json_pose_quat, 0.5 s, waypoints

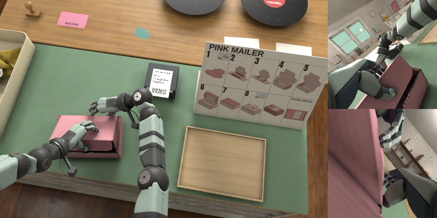R 635 -30 49, -1 42 -91, -2 91 42, 39, tips 13 13 104, 18 65 105, 3 65 105, -11 66 102. L 523 -24 121, 15 -35 -93, -88 38 -28, 51, tips 14 -6 105, 18 -69 106, 4 -70 106, -11 -66 102. Base. Camera 224 -263 1100, 38 0 -92, 1 -100 1
{"right": {"position": [0.635, -0.030, 0.049], "rotation": [0.003, 0.009, -0.976, -0.217], "gripper": 0.039, "thumb": [0.013, 0.013, 0.104], "index": [0.018, 0.065, 0.105], "middle": [0.003, 0.065, 0.105], "ring": [-0.011, 0.066, 0.102]}, "left": {"position": [0.523, -0.024, 0.121], "rotation": [0.031, 0.525, -0.829, 0.191], "gripper": 0.051, "thumb": [0.014, -0.006, 0.105], "index": [0.018, -0.069, 0.106], "middle": [0.004, -0.070, 0.106], "ring": [-0.011, -0.066, 0.102]}, "base": [0.000, 0.000, 0.000]}

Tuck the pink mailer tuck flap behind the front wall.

{"right": {"position": [0.635, -0.030, 0.048], "rotation": [0.003, 0.011, -0.976, -0.217], "thumb": [0.013, 0.014, 0.104], "index": [0.019, 0.064, 0.106]}, "left": {"position": [0.530, -0.024, 0.122], "rotation": [0.030, 0.526, -0.828, 0.192], "gripper": 0.050, "thumb": [0.013, -0.008, 0.104], "index": [0.018, -0.071, 0.106], "middle": [0.004, -0.071, 0.106], "ring": [-0.011, -0.069, 0.102]}}
